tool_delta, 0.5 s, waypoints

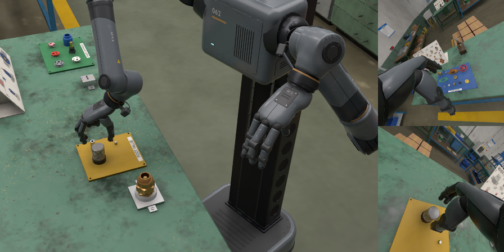R -264 1004 1179, 0 100 0, -100 0 -6, 62, tips 16 7 124, 27 86 125, 6 86 124, -13 40 67. L 182 675 789, 0 100 0, 73 0 68, 96, tips 17 13 122, 29 -106 123, 6 -107 125, -18 -107 121. Base. Camera 1106, 1 63 78, 100 -2 0

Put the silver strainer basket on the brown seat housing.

R501501503500500501501t500499500i500500500m500500500r500500499 L498500501 B500500500
